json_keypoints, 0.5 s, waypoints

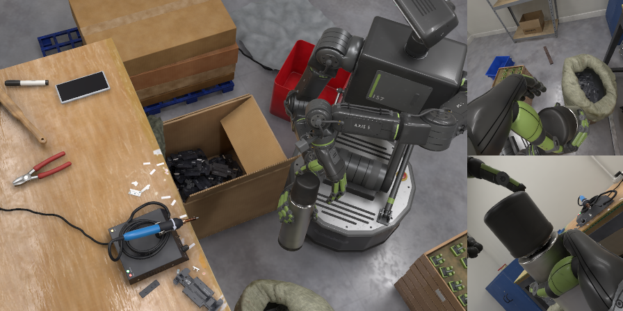R 518 -143 810, 86 50 8, 46 -84 29, 52, tips 15 6 125, 17 77 124, 4 70 126, -13 74 122, -27 88 109. L 474 -133 919, 26 -20 -95, -28 -95 12, 95, tips 13 13 122, 21 -97 125, 4 -96 125, -12 -97 122, -27 -95 107. Camera 1244 -156 2335, -48 -13 -87, -36 93 5
{"right": {"points": [414.9, -203.2, 800.1, 501.4, -112.6, 799.1, 534.7, -172.8, 820.3], "thumb": [15.1, 6.3, 124.8], "index": [17.3, 76.7, 124.1], "middle": [4.1, 70.0, 125.7], "ring": [-12.9, 74.5, 121.6], "little": [-27.4, 88.4, 109.4]}, "left": {"points": [442.8, -109.4, 1032.0, 457.6, -187.6, 925.4, 490.2, -78.3, 911.6], "thumb": [12.7, 13.4, 122.0], "index": [21.0, -96.5, 125.3], "middle": [4.1, -96.3, 125.5], "ring": [-12.4, -97.2, 121.6], "little": [-27.3, -95.2, 106.5]}}

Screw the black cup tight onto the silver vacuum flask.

{"right": {"points": [412.5, -200.9, 811.2, 503.8, -118.0, 808.9, 529.5, -165.5, 827.8], "thumb": [17.0, 39.1, 122.7], "index": [20.0, 58.2, 121.7], "middle": [4.7, 62.1, 122.3], "ring": [-12.6, 70.6, 120.6], "little": [-27.4, 89.1, 109.1]}, "left": {"points": [442.9, -113.0, 1024.4, 461.7, -178.1, 914.6, 487.8, -87.3, 906.2], "thumb": [14.8, -0.7, 124.3], "index": [21.0, -89.1, 125.3], "middle": [4.1, -89.1, 125.5], "ring": [-12.4, -89.8, 121.6], "little": [-27.3, -82.3, 109.4]}}
